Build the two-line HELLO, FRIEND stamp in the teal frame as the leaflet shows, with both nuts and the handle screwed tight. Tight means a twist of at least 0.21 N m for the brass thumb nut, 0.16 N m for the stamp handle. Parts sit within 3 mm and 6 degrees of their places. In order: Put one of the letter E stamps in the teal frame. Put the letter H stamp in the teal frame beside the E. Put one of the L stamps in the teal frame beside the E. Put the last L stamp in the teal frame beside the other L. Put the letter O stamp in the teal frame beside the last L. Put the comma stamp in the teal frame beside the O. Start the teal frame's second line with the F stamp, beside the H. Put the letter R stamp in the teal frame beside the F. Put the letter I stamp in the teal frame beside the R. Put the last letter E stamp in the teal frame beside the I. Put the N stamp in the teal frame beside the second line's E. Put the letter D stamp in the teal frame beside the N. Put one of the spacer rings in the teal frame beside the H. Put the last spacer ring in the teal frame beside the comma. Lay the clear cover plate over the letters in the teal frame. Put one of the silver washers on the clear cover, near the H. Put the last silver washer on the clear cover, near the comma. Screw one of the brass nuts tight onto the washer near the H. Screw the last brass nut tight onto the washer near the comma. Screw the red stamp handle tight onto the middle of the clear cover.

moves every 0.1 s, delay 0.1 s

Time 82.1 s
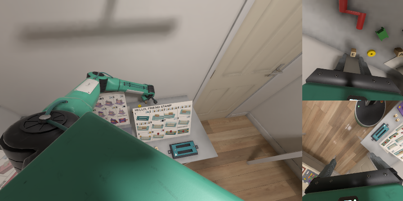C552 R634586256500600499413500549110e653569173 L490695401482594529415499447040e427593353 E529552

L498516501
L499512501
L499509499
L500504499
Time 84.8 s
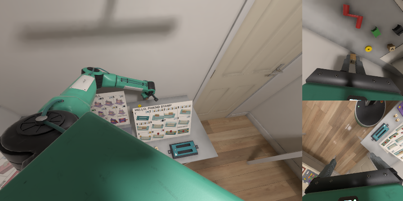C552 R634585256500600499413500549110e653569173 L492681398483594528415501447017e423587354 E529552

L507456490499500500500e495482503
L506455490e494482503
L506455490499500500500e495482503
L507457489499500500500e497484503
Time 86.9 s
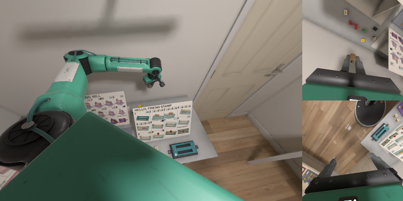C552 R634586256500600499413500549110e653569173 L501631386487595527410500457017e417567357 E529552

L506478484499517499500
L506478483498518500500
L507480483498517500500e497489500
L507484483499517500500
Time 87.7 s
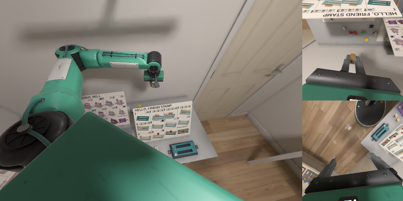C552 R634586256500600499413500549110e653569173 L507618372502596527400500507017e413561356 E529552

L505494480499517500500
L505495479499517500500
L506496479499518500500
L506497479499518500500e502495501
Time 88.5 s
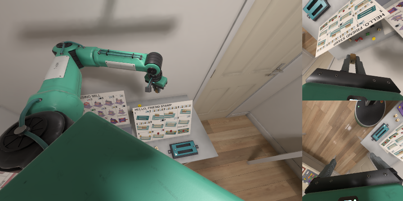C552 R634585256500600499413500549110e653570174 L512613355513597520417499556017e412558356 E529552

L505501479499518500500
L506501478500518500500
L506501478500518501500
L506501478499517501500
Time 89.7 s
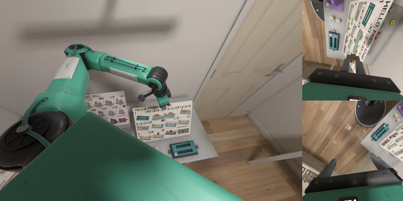C552 R634585256500600499413500549110e653569174 L520618328522598504482499598017e421561359 E529552

L504511479500518500500
L503514479500518500500
L504514479500518499500
L504516478499518499500
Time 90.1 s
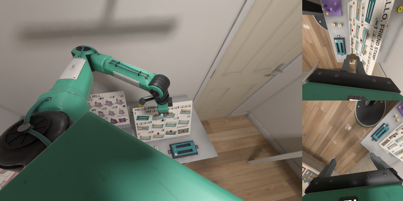C552 R634585256500600499413500549110e653569174 L523624320522598499508499600017e426563360 E529552

L503518479500517499500
L501521479500517499500
L500524479500518499500
L500528478499518499500
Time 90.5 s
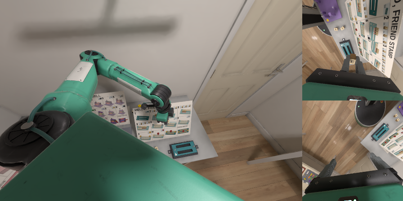C552 R634585256500600499413500549110e653569174 L524633311522597493534499594017e431569361 E529552

L501530478499517498500
L501532480499517498500
L501533481499518498500e513516498
L500533481499518498500e513515498
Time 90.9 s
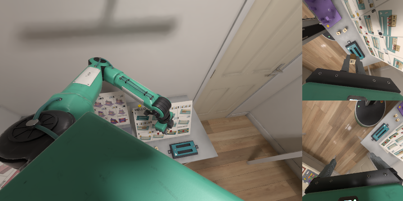C552 R634585256500600499413500549110e653569174 L525646302521597486557500582017e436577360 E529552

L500532480499518498500e514517497
L501533479499517499500e516518496
L502533479499517499500
L501534480499517499500
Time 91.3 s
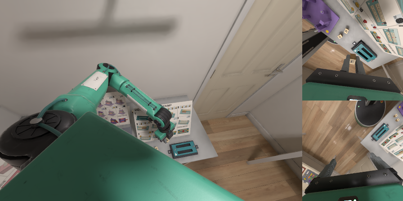C552 R634586256500600499413500549110e653570174 L526661293518596479576500564017e442585359 E529552

L500533481498518499500
L500532481498518499500
L500531480498517499500
L501530480499517499500
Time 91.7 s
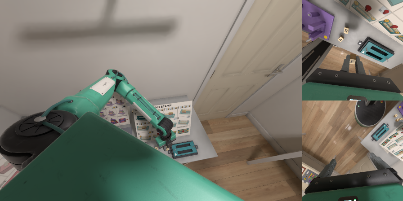C552 R634586256500600499413500549110e653569173 L526676285513595472591500542017e450592356 E529552

L502529481499517499500
L501525484499514499500
L500521487499512499500
L499515490499509500500
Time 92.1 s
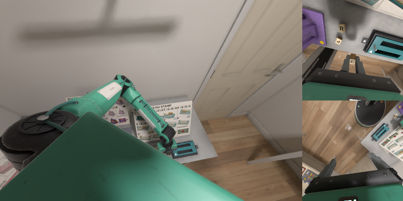C552 R634586256500600499413500549110e652569174 L527687278507595468598500521017e458599353 E529552

L498511493499506500500
hold
L499501499500501500500
L499499500
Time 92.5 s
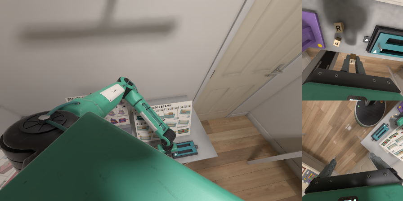C552 R634586256500600499413500549110e653569174 L527692276504594467599500513017e462602351 E529552

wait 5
L498500500
hold
hold
hold
L499502501
L499505502
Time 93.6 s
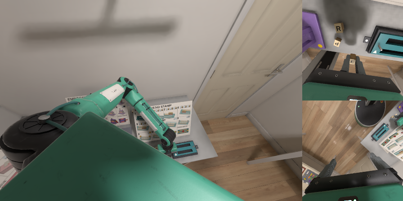C552 R634586256500600499413500549110e653569174 L527692276504594467599500513017e462602351 E529552

L498508505
L498510507500500499500
L497513508e499501500
L497514507
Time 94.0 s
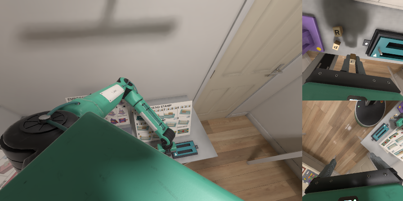C552 R634586256500600499413500549110e653569174 L527695278504594467599500513017e461603351 E529552

L498513504
L499512501
L499509499
L498506499
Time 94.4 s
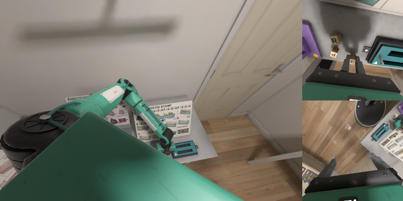C552 R634586256500600499413500549110e653569174 L526701280505594467599500513017e461604350 E529552

hold
hold
hold
L499499500500501500523
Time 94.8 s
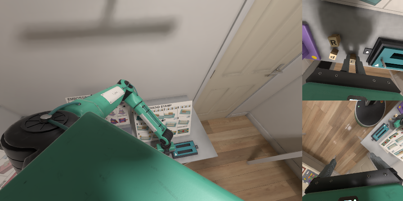C552 R634586256500600499413500549110e653569174 L526703280505594467599499513017e461605350 E529552

hold
hold
hold
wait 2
L498492501502500500504
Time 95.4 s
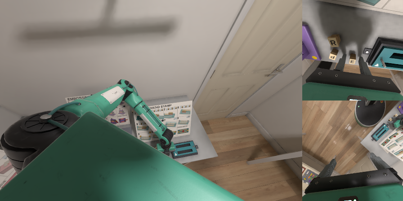C552 R634586256500600499413500549110e653569174 L526702280504594467599500512040e461605350 E529552

L498485502503499500500
L499485502504494500500
L499489501504489501500
L499493500504486501500
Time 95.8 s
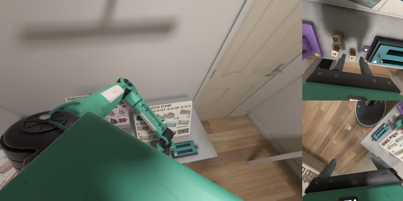C552 R634586256500600499413500549110e653569174 L526698281505595470599499515044e460603351 E529552

L499495499504484501500
L499496499503484501500
L500496499503484501500
L500497499503483501500
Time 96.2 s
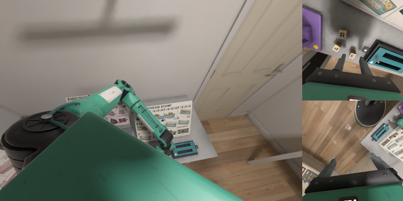C552 R634586256500600499413500549110e653569174 L526696281509597477593500537044e457606350 E529552

L500497500503483501500
L500498500503484502500
L499498500503484502500
L500498499503483502500
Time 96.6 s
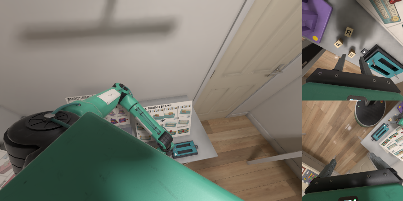C552 R634586256500600499413500549110e653569174 L527695281512598484581500558044e454610347 E529552

L500498500502483502500
L499498499502484502500e500507495
L499497500502484502500
L499497499502483502500
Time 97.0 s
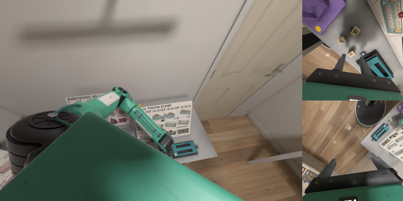C552 R634586256500600499413500549110e653569174 L527694281512599490565500576044e453614345 E529552

L499498499502483503500
L498498498502484503500
L498498498501484502500
L499498498501483502500
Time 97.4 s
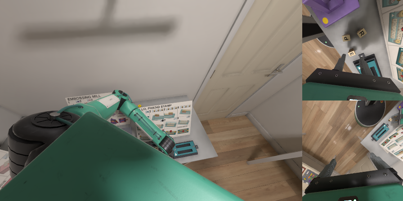C552 R634586256500600499413500549110e653569174 L527693280510599496544500590044e452618342 E529552

L498498499501483503500
L499498500501484503500
L498499500501484503500
L498499499500484503500
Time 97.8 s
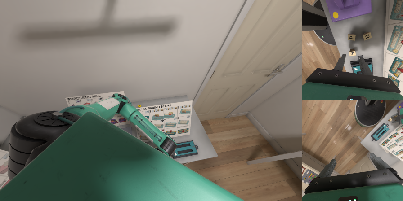C552 R634586256500600499413500549110e653569174 L527693280506600499521500598044e452622338 E529552

L498499498500484503500e502506494
L499498499500486503500
L499498499500489502500
L498499499500492501500
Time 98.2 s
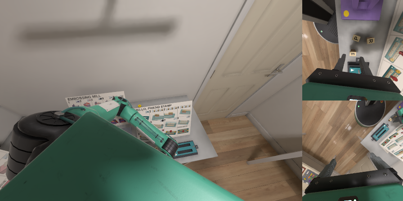C552 R634586256500600499413500549110e653569174 L527692280502600500498500600044e452625336 E529552

L498499498500494501500
hold
hold
hold
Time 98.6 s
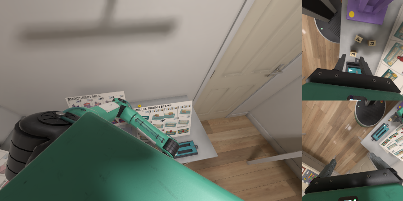C552 R634586256500600499413500549110e653569174 L527692280500600500489500599044e452627334 E529552

L499499500
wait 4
Le505495505
Le515484515
Le523474521
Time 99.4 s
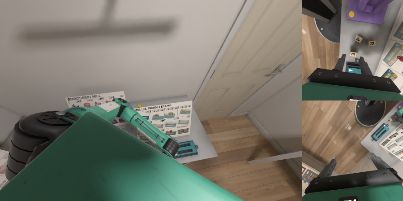C552 R634586256500600499413500549110e653569174 L527692280500600500489500599044e452626335 E529552

Le526470522
Le528469520
Le529468517
Le531467515
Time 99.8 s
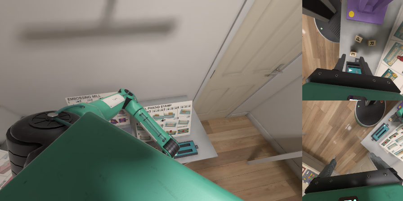C552 R634586256500600499413500549110e653569174 L527692280500600500489500599044e463614343 E529552

Le532467512
Le532468509
Le522477505
hold
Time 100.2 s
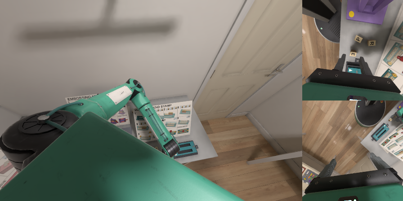C552 R634586256500600499413500549110e653569174 L526692280500600500489500599044e476601349 E529552

hold
hold
L499503500500499500494
L499506501
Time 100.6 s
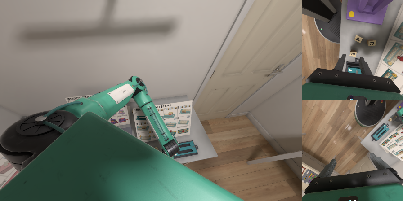C552 R634586256500600499413500549110e653569174 L526692280500600500489500599044e478598349 E529552

L499509501
L498511501
L498513501
L498513501
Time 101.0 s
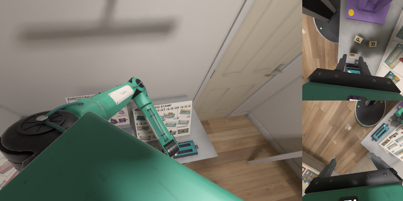C552 R634586256500600499413500549110e653569174 L526696280500600500488500599038e477601348 E529552

L498510500
L499507500
hold
hold
